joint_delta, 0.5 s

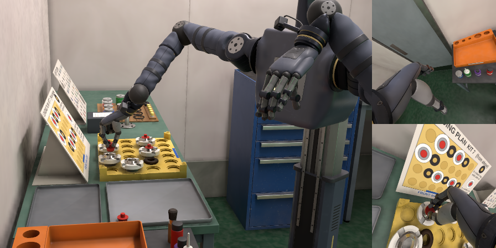R joints 32 99 -73 108 33 -45 103, 362 -600 936, 0 0 -100, 58 -82 0, 7, tips 15 34 124, 24 55 126, 6 56 125, -10 41 60, -21 40 54. L joints 71 50 -31 124 67 -115 50, 467 250 1272, 0 0 -100, -100 0 0, 96, tips 15 12 123, 21 -106 124, 4 -106 125, -13 -107 122, -28 -104 102. Torso joints 805. Base. Camera 1276 875 1524, -63 -72 -28, -76 65 3

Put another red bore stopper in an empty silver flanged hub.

R492514489479502539497493t499504499i500498499m501498500r500500500l500500501 B500500500
